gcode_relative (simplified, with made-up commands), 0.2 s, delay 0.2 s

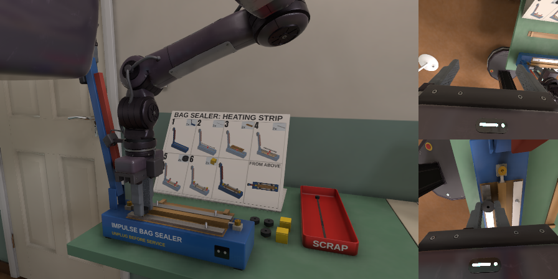R 334 -26 87, 0 0 -100, 100 -4 0, 23. L 494 289 402, 0 0 -100, 0 -100 0, 110. Base. Camera -130 -348 341, 92 33 -18, 34 -94 0

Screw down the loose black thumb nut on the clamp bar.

T1 G91 G1 X0.5 Y0.2 Z0.0 A-0.3 B0.2 C-22.1 S18.7
